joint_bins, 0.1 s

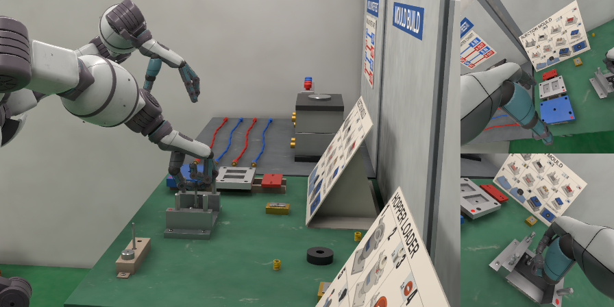R joints 2 129 36 128 63 -54 87, 712 -235 881, 8 -1 -100, 99 -9 8, 0, tips 24 46 133, 27 68 135, 9 56 79. L joints 150 40 -77 120 80 -98 78, 658 51 1075, 0 0 -100, -100 0 0, 119, tips 21 14 152, 30 -130 154, 6 -130 154. Torso joints 222. Camera 597 -1798 1381, 12 96 -25, 99 -13 -1

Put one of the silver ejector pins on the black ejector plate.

126 129 128 128 126 128 130 0 128 128 128 128 128 128 128 128 128 128 128 128 128 128 128 128 255 128 128 128 128 128 128 128 128 128 128
